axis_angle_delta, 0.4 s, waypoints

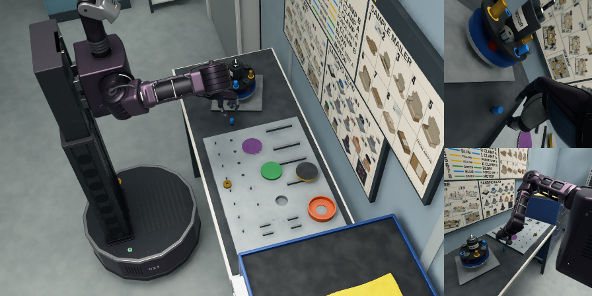R 445 -69 80, 8 -33 -94, 97 26 0, 20, tips 13 17 104, 13 62 105, 6 36 62, -8 34 56, -18 33 49. Base. Camera 131 -1399 1577, 12 61 -78, 96 -28 -7

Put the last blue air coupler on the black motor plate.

position: 0.0 0.0 -3.2; rotation: 0.42 -0.89 0.15 0.1; gripper: 2.0; thumb: 0.0 0.0 0.0; index: 0.0 0.0 0.0; middle: 0.0 0.0 -0.1; ring: 0.0 0.0 -0.1; little: 0.0 0.0 -0.1
base: 0.0 0.0 0.0
